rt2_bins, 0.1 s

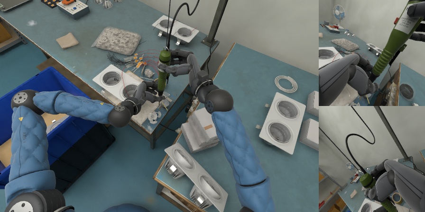R 670 258 298, -24 94 -25, 97 26 3, 30, tips 17 22 123, 25 68 125, 6 68 124, -14 66 121. L 658 266 124, 72 -47 -52, -55 -84 0, 28, tips 17 -23 123, 25 -67 125, 6 -69 124, -14 -68 121. Camera 332 32 709, 41 29 -87, 62 -78 3

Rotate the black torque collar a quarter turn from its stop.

0 128 128 128 128 128 128 214 128 128 128 128 128 128 128 128 128 128 128 128 128 128 128 128 128 128 200 128 126 128 128 130 128 128 129 128 128 129 128
